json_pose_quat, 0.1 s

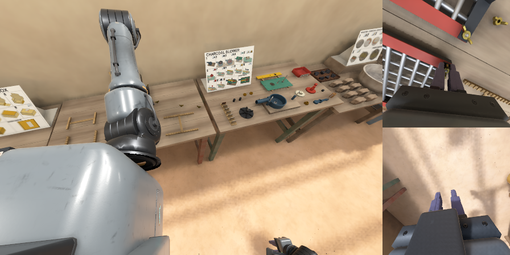R 554 -129 771, 0 0 -100, 0 -100 0, 24. L -82 679 878, 0 0 -100, 90 44 0, 13. Base. Head 85 58. Camera 166 69 1605, 5 53 -85, 100 -9 0
{"right": {"position": [0.554, -0.129, 0.771], "rotation": [0.002, 1.000, 0.000, 0.001], "gripper": 0.024}, "left": {"position": [-0.082, 0.679, 0.878], "rotation": [0.000, -0.528, -0.849, -0.002], "gripper": 0.013}, "base": [0.000, 0.000, 0.000], "head": [1.482, 1.011]}

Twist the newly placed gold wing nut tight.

{"right": {"position": [0.554, -0.130, 0.771]}, "left": {"position": [-0.083, 0.677, 0.876], "rotation": [-0.001, -0.687, -0.726, -0.002], "gripper": 0.000}}
